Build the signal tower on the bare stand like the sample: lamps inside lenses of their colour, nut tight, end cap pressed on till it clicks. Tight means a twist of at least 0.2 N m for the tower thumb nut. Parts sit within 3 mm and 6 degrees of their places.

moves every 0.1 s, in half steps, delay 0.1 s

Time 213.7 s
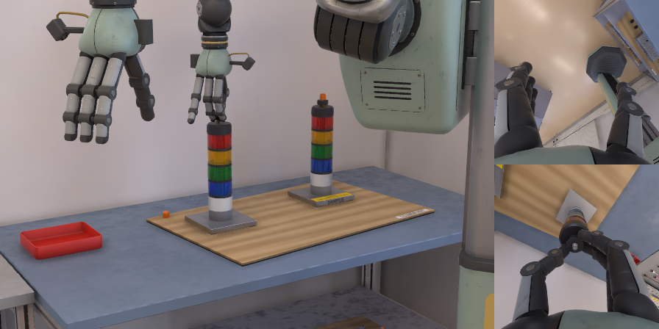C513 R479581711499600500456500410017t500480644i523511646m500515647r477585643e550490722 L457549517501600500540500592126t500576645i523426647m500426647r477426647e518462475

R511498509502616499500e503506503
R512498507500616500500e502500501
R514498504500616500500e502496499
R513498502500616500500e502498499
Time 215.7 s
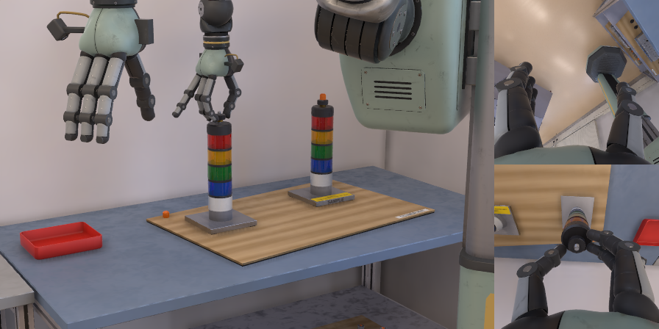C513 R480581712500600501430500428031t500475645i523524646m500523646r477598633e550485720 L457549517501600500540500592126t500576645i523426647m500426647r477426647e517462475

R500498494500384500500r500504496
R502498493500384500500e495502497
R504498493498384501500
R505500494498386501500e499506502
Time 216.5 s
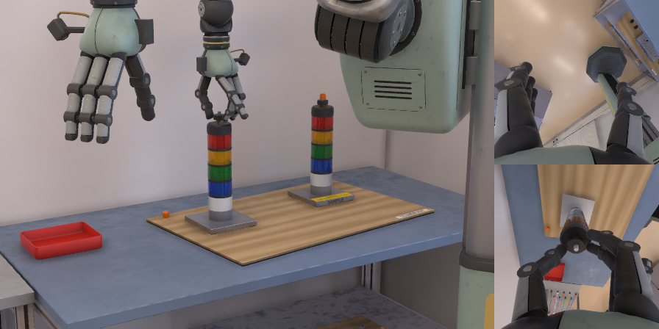C513 R480581709500600500581500442031t500475645i523524646m500523646r477602629e550484720 L457549517501600500540500592126t500576645i523426647m500426647r477426647e517462475

R510498499500384500500e502500501
R510498499500386500500e501502502
R511500501498386501500e502500501
R509500503498388501500e503504503
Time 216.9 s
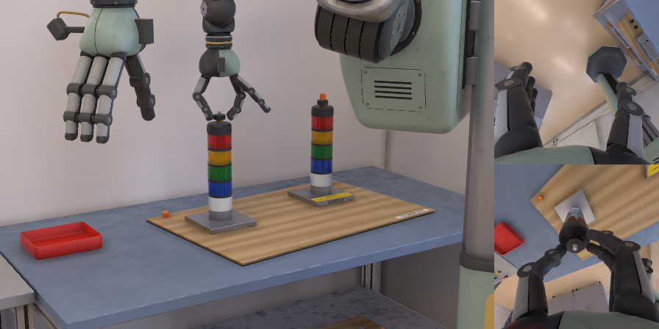C513 R482581709500600500597500524031t500475645i523524646m500523646r477602629e551484720 L457549517500600500540500592126t500576645i523426647m500426647r477426647e517462475

R508498506500386500500t500501500i500499500m500499500
R506498506500384500500t500504500i500496500m500495500e501502502
R506498506498386501500e501502502
R504500507498386501500t500504500i500496500
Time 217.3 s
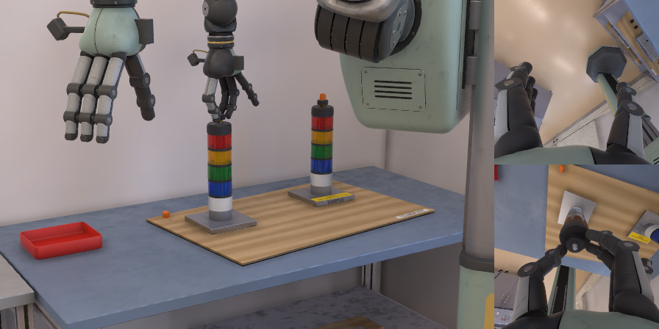C513 R483581710501600500546500589027t500477645i523522646m500521646r477602629e551484721 L457549517501600500540500592126t500576645i523426647m500426647r477426647e517461475

R502498508501394502500t500499500i500496500m500495500
R504498505500432500500t500499500i500496500
R502498501500476500500i500496500m500495500
R502500499500496500500i500496500m500495500
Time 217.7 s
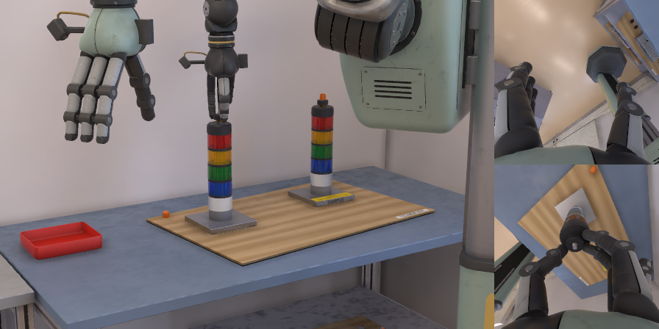C513 R483581711501600500486500599021t500477645i523517646m500516646r477602629e552482720 L457549517501600500540500592126t500576645i523426647m500426647r477426647e517461475

Ri500496500m500499500
Ri500496500m500501500
Ri500496500
Ri500496500
Rt500501500i500499500m500498500
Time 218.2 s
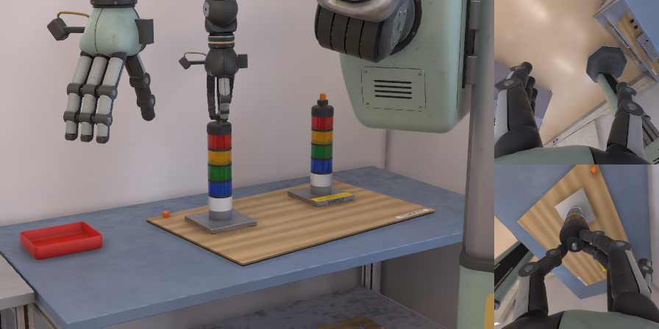C513 R483581711501600500486500599021t500477645i523513647m500516647r477602629e552482720 L457549517501600500540500592126t500576645i523426647m500426647r477426647e517461475

R504498499500512500500t500504499i500498499m500495499r500497503
R503498495500554500500t500508498i500495498m500493498r500495504
R502500493500594500500m500493497r500494505
R500498492500612500500r500494505e497516505
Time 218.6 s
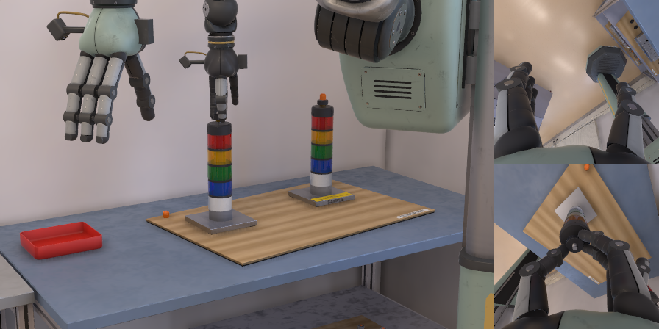C513 R483581711501600500513500599018t500480644i523512646m500515647r477599632e552483720 L457549517501600500540500592126t500576645i523426647m500426647r477426647e517461475

R500498492500614500500i500496498m500493497r500494505e495516504
R498498492502618499500r500493505e495516504
R494498495502616499500r500493505e492516502
R494498495502618499500r500493504
